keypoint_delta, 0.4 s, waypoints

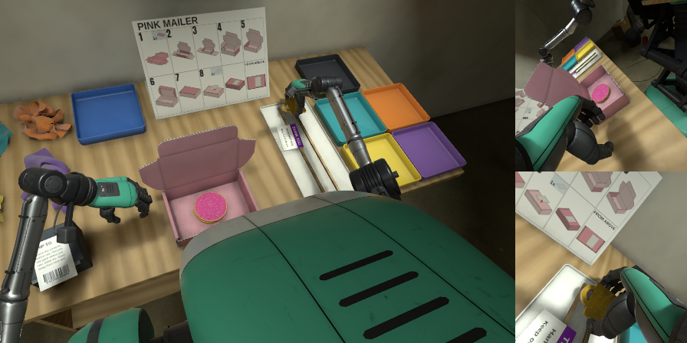R 231 799 779, 0 100 0, -35 0 94, 61, tips 16 10 124, 21 87 125, 4 86 126, -13 87 121, -27 82 109. L -212 727 304, 0 100 0, -93 0 -38, 41, tips 15 -19 124, 21 -75 125, 4 -75 125, -13 -76 122, -27 -78 109. Base. Camera 1654, 11 84 53, 99 -13 0

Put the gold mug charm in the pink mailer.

R511457407511501522488501477t500518498i500489500m500494500r500497500l500500500 L500500500496500498504500501t500500500i500499500m500500500r500499500l500499500 B500500500
